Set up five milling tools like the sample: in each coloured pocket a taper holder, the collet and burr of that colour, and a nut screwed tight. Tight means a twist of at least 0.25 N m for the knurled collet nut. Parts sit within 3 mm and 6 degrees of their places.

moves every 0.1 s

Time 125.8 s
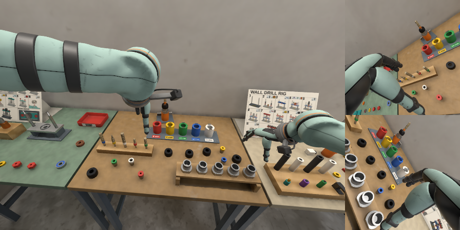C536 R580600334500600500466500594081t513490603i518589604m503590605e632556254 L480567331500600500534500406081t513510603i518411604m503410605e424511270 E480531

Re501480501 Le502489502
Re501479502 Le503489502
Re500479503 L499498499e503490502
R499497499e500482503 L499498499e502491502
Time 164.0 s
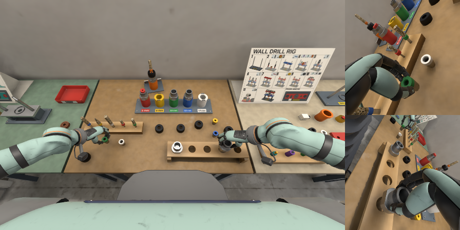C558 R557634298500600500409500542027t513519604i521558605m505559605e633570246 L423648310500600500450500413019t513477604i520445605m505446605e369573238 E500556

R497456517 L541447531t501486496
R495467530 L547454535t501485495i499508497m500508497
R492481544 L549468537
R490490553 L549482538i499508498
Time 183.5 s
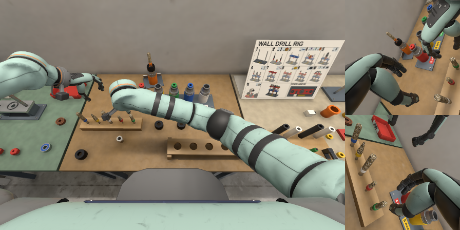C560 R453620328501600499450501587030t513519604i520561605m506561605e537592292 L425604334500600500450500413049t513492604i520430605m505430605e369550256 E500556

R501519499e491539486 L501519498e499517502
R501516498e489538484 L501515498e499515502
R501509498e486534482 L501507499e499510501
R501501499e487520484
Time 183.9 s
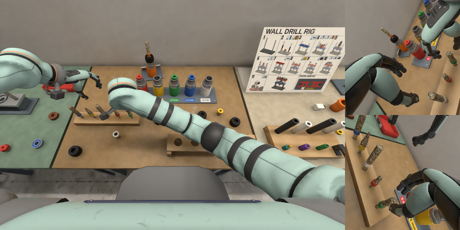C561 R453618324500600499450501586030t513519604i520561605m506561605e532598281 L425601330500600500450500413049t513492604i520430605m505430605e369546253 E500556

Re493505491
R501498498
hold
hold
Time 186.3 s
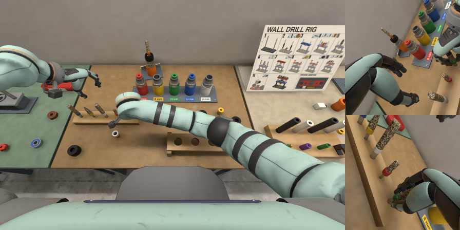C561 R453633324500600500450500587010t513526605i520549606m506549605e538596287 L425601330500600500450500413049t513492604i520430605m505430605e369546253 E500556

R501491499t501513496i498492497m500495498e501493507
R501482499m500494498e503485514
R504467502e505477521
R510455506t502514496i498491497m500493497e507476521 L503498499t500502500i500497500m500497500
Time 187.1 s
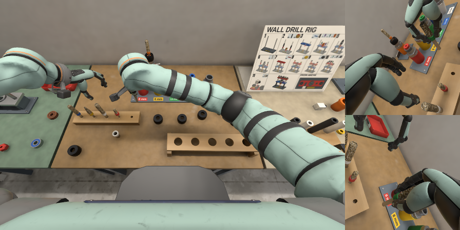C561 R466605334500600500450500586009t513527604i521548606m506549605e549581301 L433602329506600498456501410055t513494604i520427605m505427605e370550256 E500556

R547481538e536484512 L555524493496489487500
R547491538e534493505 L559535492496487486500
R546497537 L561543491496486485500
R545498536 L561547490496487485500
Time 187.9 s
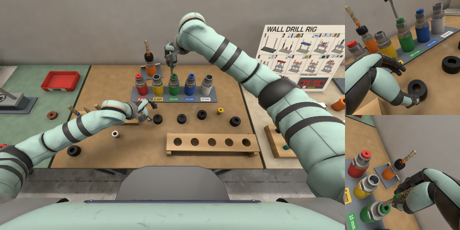C561 R500600363500600500450500586009t512527604i520548606m506549605e572575304 L480634323545589495489500401056t513495604i520426605m505426605e394598263 E500556

R507498505 L509509497
hold
hold
hold
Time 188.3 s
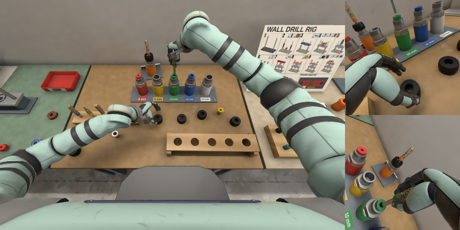C561 R502600365500600500450500586009t512527604i520548606m506549605e573574304 L483637323547588496491500400056t513495604i520426605m505426605e397601262 E500556

Rt503517494 L501498499
hold
L501500499
R500498498500500501500 L500503499
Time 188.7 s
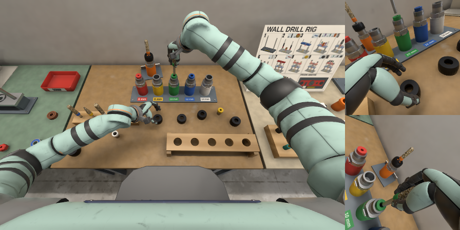C561 R502600365500600500450500586009t513527604i520548606m506549605e573574304 L483637323547588496491500400056t513495604i520426605m505426605e397601262 E500556

R500499498 L500504499
R501499499500500501500 L500504499
R501499499 L500504499
R501499499500500501500 L501504499
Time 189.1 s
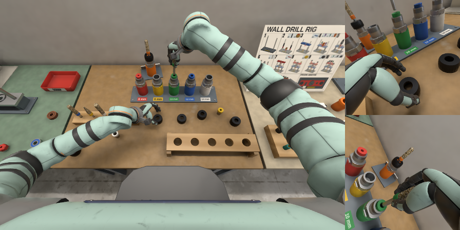C561 R502600365498600500450499587009t513527604i520548606m506549605e574575303 L483640323547588496491500400056t513495604i520426605m505426605e397602261 E500556

L501504499
R501499498500500501500 L500504499t500498500m500501500
L500504500t500496500i500501500
R501500499 L501504500t500499500i501500500
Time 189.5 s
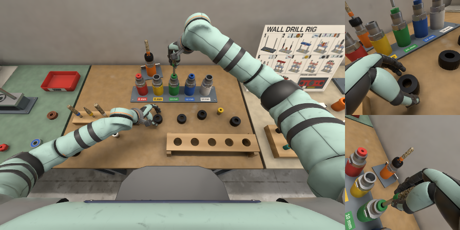C561 R502601365497600500450499587009t513527604i520548606m506549605e574575303 L483642323547588496491500400054t513493604i520426605m505427605e397603261 E500556

R501501499 L501504499t500497500i500501500m500501500
R500501499 L500504499t499501500i500502500m500501500
R500500499 L500504499t499497500m500503500
R500502498 Lt500495500i500505500m500505500
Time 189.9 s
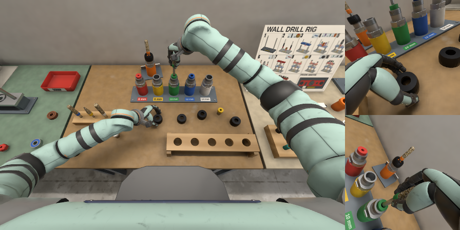C561 R502602365497600500450499586009t513527604i520548606m506549605e574576303 L483645323547588496491500400051t513492604i520428605m505428605e398603260 E500556

R501503498 Lt500495500m500505500
R501503499 Lt500496500i500505500m500505500
R501504499 Lt500501500i500505500m500505500
R500504499 Li500505500m500505500
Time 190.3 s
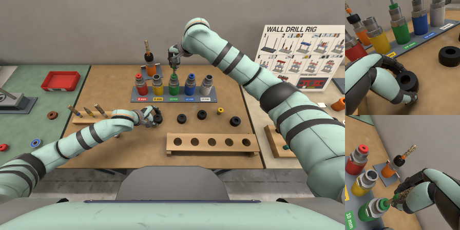C561 R502604365497600499450499586009t513527604i520548606m506549605e574577302 L483645323547588496491500400042t513488604i520433605m505434605e398603260 E500556

R500503499 Li500505500m500499500
R501503499 Li500505500m500499500
R501504498 Lt500497500i500501500m500502500
R500504498 Lt501489499i500503499m500506499
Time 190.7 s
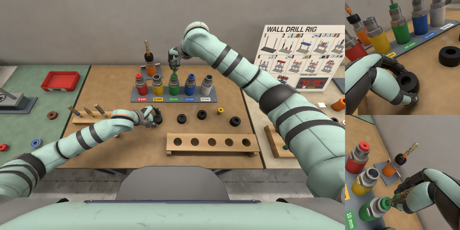C561 R502606365497600499450499587009t513527604i520548606m506549605e574578302 L483645323547588496491500400042t513490604i520437606m505434605e398603260 E500556

R500504499 Lt501483498i499506499m500509498
R501504499 Lt501482497i499508498
R501503499 Lt501482497i499509498m500509497
R500503499
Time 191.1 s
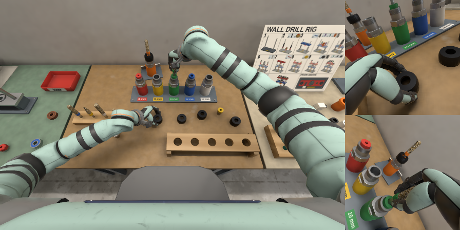C561 R502609365497600499450499586009t513527604i520548606m506549605e574580301 L483645323547588496491500400038t513488604i520437605m506436605e398603260 E500556

R500504499
R501503499 Lm499509498
R501501498
hold
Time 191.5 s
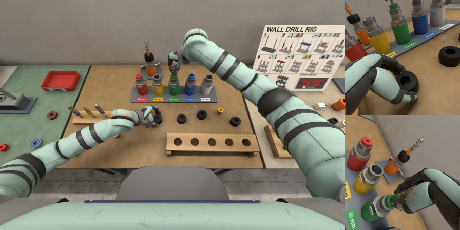C561 R502611365497600499450499586009t513527604i520548606m506549605e574580301 L483645323547588496491500400038t513488604i520437605m505437605e398603260 E500556

R501499499
hold
hold
R500499499500501500500t501512496i499493498m499495498
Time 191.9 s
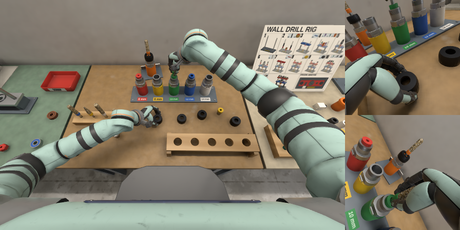C561 R502611365497600500450499587009t513527604i520548606m506549605e574580301 L483645323547588496491500400038t513488604i520437605m505437605e398603260 E500556

R500499499500502500500t500504499i500498499m500499499
Rt500499500i500501500m500501500
Rt500499500i499502500m501501500
R501498499t500498500i499502500m500502500
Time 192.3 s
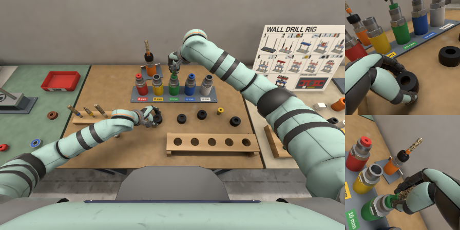C561 R502611365497600500451499587012t513526605i521549606m505550605e573581301 L483645323547588496491500400038t513488604i520437605m505437605e398603260 E500556

R501496499t500498500i499502500m500502500 L501497499
R500490499500499500500t500494500i500508500m500507500 L501492499
R500482498500498500500t500492499i500510499m500509500 L501484500
R502470498t500494500 L501470502500499500500
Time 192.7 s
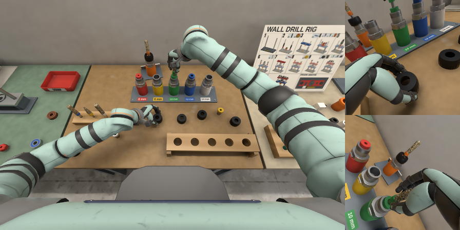C561 R502607365497600499450499587024t513520605i520556606m506556605e574579302 L483642323547588496491500400038t513488604i520438605m505437605e398603261 E500556

R505462497t500498500 L503457506500497500500
R514470491 L508451515500493500500
R525485485t500498500i500502500m500503500 L514448525500489500500e520492536
R538502478t500496500i500504500m500505500 L520446536500484500500e533490545
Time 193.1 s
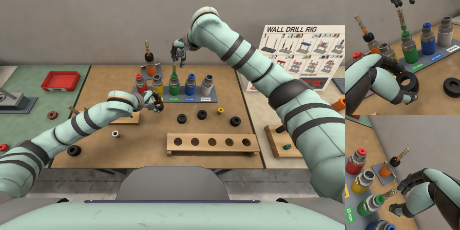C561 R508596361497600500450499586031t513518605i520561605m506561605e581574302 L486621330547588501502500400038t513488604i520438605m505437605e402599272 E500556

R549517472 L523446544500480500500
R554530468500500499500t500497500 L525448547500479501500
R555541466 L525453547501479501500
R555547466499500499500 L522464542501480500500
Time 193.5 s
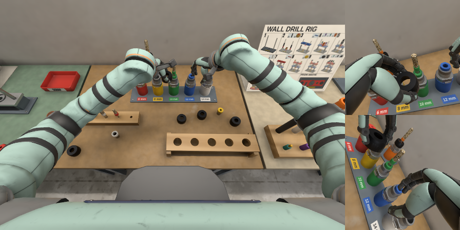C561 R530608348498600501450498587038t513514604i520565605m506565605e601583286 L495600352544588515532499405038t513488604i520438605m505437605e423592291 E500556

R554548466499500498500 L518476535501483500500t500482497i499508499m501508498
R549546469 L512488524501488500500
R542541473 L506496514501493500500
R530530480500500499500 L501498506
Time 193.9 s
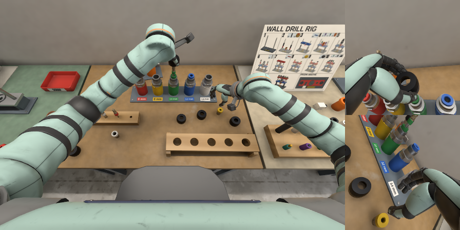C561 R552629335499600500450499587039t513514604i520565605m506565605e617588263 L501594364541588523549499413038t512488604i520438605m506437605e436586298 E500556

R518518488 L499499501501499500500
R508507494
L499499499
hold
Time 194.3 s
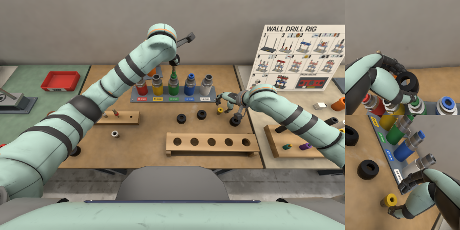C561 R558634332500600500450500587039t513514604i520565605m506565605e620588258 L502594364541588524550500413038t512488604i520438605m506437605e437586298 E500556

hold
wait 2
R498498499 L498498499
R497498499 L497498499
R497499499
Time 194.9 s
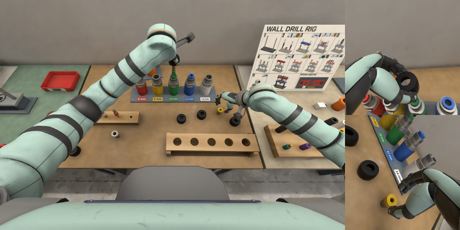C561 R557634332500600500450500587039t513514604i520565605m506565605e619588258 L501594364541588524550500413038t512488604i520438605m506437605e436586298 E500556

hold
R499498499
hold
R500501499 L499498500499500501500
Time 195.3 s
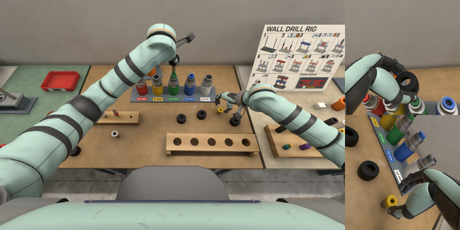C561 R557634332500600500450500587039t513514604i520565605m506565605e619588258 L501594364541588524550500413038t512488604i520438605m506437605e436586298 E500556

R500508499 L499499501498500503500
R499511499t500502500 L499501501498500503500t502482497e502494504
R499510500t501507499i500498500m500497499 L499504500
R499506499t500505500i500496500m500496500 L499507499
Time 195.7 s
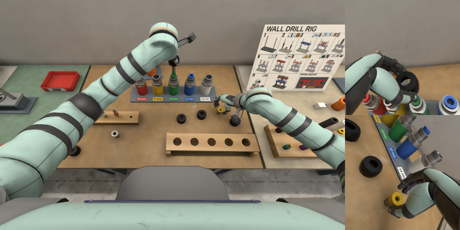C561 R557639333500600500450500587034t513517604i520564605m506564605e618590258 L501596365538590521550500413038t512488604i520438605m506437605e437584299 E500556

Rt500505500m500496500 L499510498
R500499499t500503500i500496500m500496500 L499512498
Rt500503500i500496500m500496500 L498515499
R499499499t500503500i500496500m500496500 L499516499
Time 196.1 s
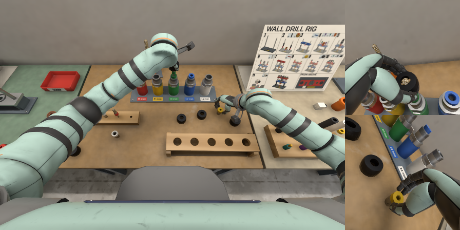C561 R557639333500600500450500587026t513521604i520559605m506559605e618590257 L501603365537590521550500413038t513488604i520438605m506437605e436587298 E500556

Rt500503500i500496500m500496500 L499515499
Rt500503500i500496500m500496500 L499512499
Rt500504500i500496500m500496500 L499510498
Rt500499500i500496500m500498500 L499509498
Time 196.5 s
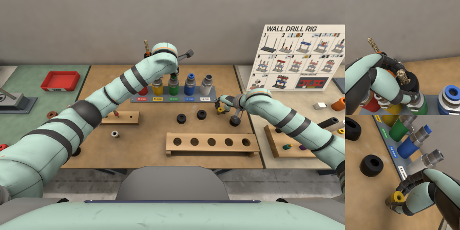C561 R557639333500600500450500587021t513522605i520555605m506555605e618591257 L501609365538590521550500413038t513488604i520438605m506437605e436589296 E500556

Rt500502500i500499500 L499510499
Rt500509498i500498499m500497499 L499510499e498500499
Rt501516496i499496499m499495498 L499509499
Rt501517495i499494498m499493497 L499508499
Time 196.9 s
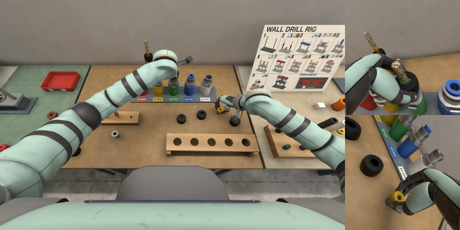C561 R557640333500600500450500587018t513524604i520555605m505555605e618591257 L501614365538590521550500413038t513488604i520438605m506437605e435590295 E500556

Rt501516495i499492498m499491497 L498506499
L498504499
L499503498
L499501498
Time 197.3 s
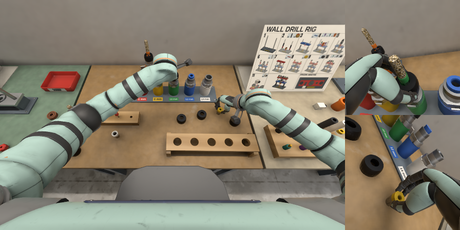C561 R557640333500600500450500587017t513525604i520554605m505555605e618591257 L501617365538590521550500413038t513488604i520438605m506437605e435591295 E500556

L499500499
hold
hold
L498499499501511498500t502483497m499508498
L497499500502524496500
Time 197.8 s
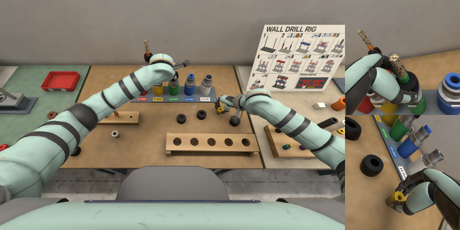C561 R557640333500600500450500587017t513524604i520554605m505555605e617591258 L501617365542589517539500408038t514488605i520438605m505437605e432591295 E500556

L497499501501538497500
R499498499 L498499501500549499500t500484498i499507499
L498499502499551499500m500507499
L498499503499549499500t499486498
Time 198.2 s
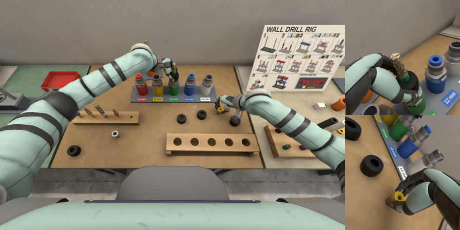C561 R557640333500600500450500587017t513524604i520554605m505555605e618591257 L501617365543589485470499405038t516487605i520437605m505437605e421581298 E500556

L499498504500541499500
L499497503501531498500t498489498i499507499m500506499
L499498500501517499500t499495500i500502500m500502500
L499498499500503499500t500499500i500499500m500499500
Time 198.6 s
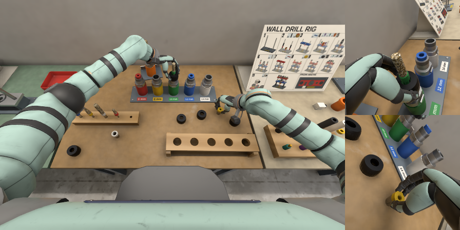C561 R557640333500600500450500587017t513524604i520554605m505555605e618591257 L501617366536588471437500422039t516489605i520437606m505437606e427578302 E500556

L497498499500490500500t500501500i500498500m500498500
L497498498500478501500i500497500m500497500
L498499496499466500500t500501500i500497500m500497500e481505492
L499499494499457500500t500504500i500494500m500495500e491518488
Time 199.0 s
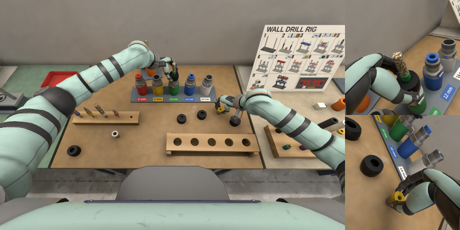C561 R557639333500600500450500587017t513524604i520554605m505555605e618591257 L501617365544589486472499404044t516490605i520434606m505434606e421578299 E500556

L500498494500451500500t498505500i500494500m500494500e507527488
L501498496501448500500t498503500e524528490
L501498497502448500500t498501500
L501498496501448501500t498499500i500501500m500502500
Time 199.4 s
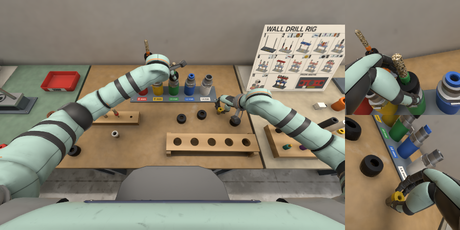C561 R557639333500600500450500587017t513524604i520554605m505555605e618591257 L501617365542588522548499412053t514494605i520428606m505428606e429590295 E500556

L502498496500447501500t499496500i500504500m500505500
L503498496500448501500m500505500
L503500495500456502500i500504500m500505500e562494494
L502500496500468502500t500502500i500505500m500505500e547487497
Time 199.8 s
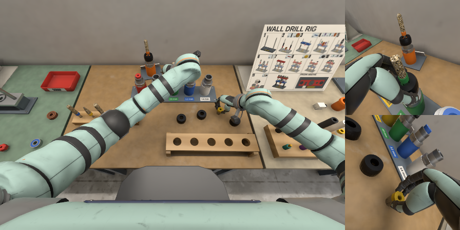C561 R557639333500600500450500587017t513524604i520554605m505555605e617591258 L501616365518588544593499464045t513491605i520433606m505434606e456594291 E500556

L500499497500483502500i500505500m500505500
Li500506500m500506500
Rt499515495 L499499498500501501500i500506500m500500499
L500499498500503500500i500506499e495498504
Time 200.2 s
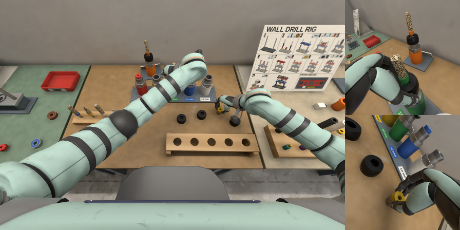C561 R557640333500600500450500587017t513524604i520553605m505555605e618591257 L501617365513588545596500472044t513493605i521438606m505436606e463593290 E500556

L499499499500510500500t500497500i499503499m500503499e482500507
L499498500500520500500t500491499i499505499m500507499
L498498500499533500500t501486499i499507499m500509499e449500511
L497499501499545499500m500508498
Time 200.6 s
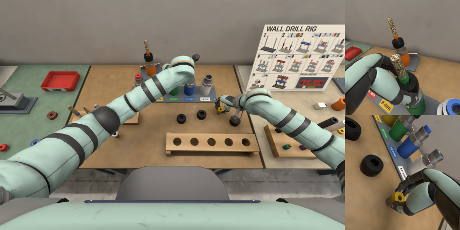C561 R557639333500600500450500587017t512524604i520553605m505555605e618591257 L501617365529588537578501437039t513490605i520439606m505438605e449593293 E500556

L496499501499551499500t501487498i499510498m500510497
L497499501499552500500t500487498e439475509
Rt502515496i498493498m501491496 L498499501499552500500t498487498m500509498
L498499501499552499500
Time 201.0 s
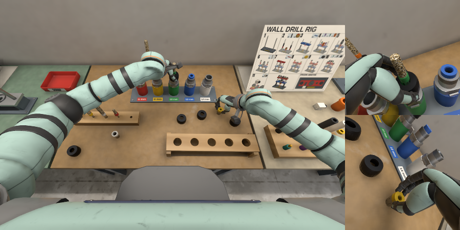C561 R557640332500600500450500587017t512524604i520553605m505555605e618591257 L501617365545589504510500401038t515489604i521439606m506438605e424584297 E500556

L498499501499551498500
L498499502499548499500
L498498502500540499500
L498498502500532498500
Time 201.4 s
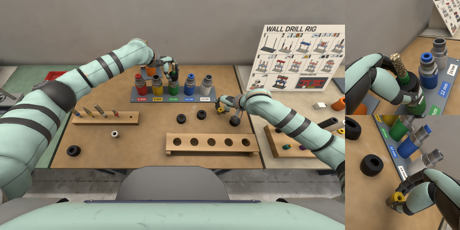C561 R557640332500600500450500587018t512524605i519553605m506554605e618591257 L501617365539589475446499416039t514490604i521439606m506438605e421575301 E500556

L498498501500521498500
hold
hold
L498498499500500500500
hold
